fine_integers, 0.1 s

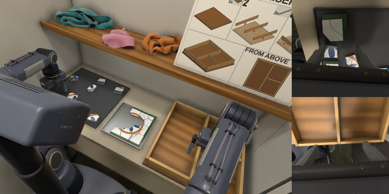R 278 -361 173, 0 0 -100, 0 -100 0, 110. L 355 392 41, 0 0 -100, 99 -11 0, 74. Base. Camera -87 -225 717, 68 21 -70, 41 -91 12
27835,-36138,17299,-31409,16,22,11000,35539,39152,4137,23386,20915,-21,7417,0,0,0

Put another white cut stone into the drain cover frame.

27836,-36131,17304,-31413,17,3,11000,34650,42505,4085,22068,22306,-27,7117,-1,-2,1
